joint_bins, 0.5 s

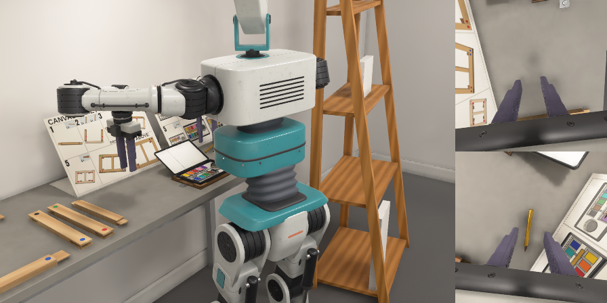R joints 75 16 -79 50 -106 86 -93, 604 -158 42, 0 0 -100, 80 60 0, 52. L joints 100 65 -110 116 -91 79 -25, 399 301 107, 0 0 -100, -97 -25 0, 38. Torso joints 400. Base. Camera -1095 903 745, 77 -53 -35, -58 -82 -4

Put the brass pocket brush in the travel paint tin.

121 131 126 131 126 121 128 47 128 128 128 128 128 128 128 76 128 128 128 128
